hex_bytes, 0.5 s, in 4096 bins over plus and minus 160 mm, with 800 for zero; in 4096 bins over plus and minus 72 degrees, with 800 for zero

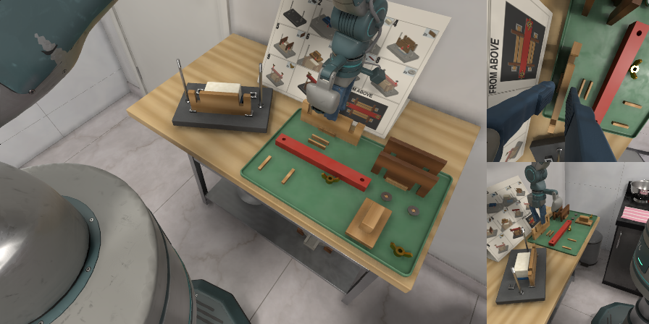R 197 531 545, -1 100 0, -61 0 -79, 24. Camera 1412, -4 80 60, 100 5 0

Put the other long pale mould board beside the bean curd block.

8017FE888800800800BBD
